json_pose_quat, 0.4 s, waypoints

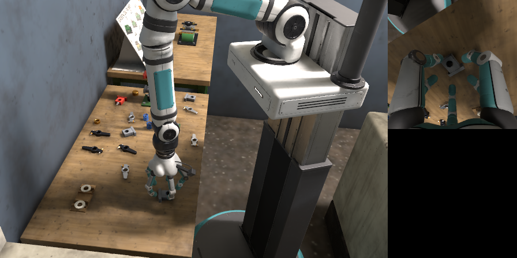R 398 36 51, 0 0 -100, 98 -18 0, 70, tips 0 -43 146, 41 -14 147, 25 35 147, -26 35 147, -41 -13 147. Base. Camera 596 873 937, -26 -76 -60, -96 28 6
{"arm": {"position": [0.398, 0.036, 0.051], "rotation": [0.000, -0.769, -0.639, 0.002], "gripper": 0.070, "thumb": [0.000, -0.043, 0.146], "index": [0.041, -0.014, 0.147], "middle": [0.025, 0.035, 0.147], "ring": [-0.026, 0.035, 0.147], "little": [-0.041, -0.013, 0.147]}, "base": [0.000, 0.000, 0.000]}

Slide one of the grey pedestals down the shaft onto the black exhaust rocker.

{"arm": {"position": [0.397, 0.035, 0.017], "rotation": [-0.001, -0.769, -0.639, 0.000], "gripper": 0.071, "index": [0.042, -0.013, 0.147], "middle": [0.025, 0.034, 0.146], "ring": [-0.026, 0.034, 0.147]}}
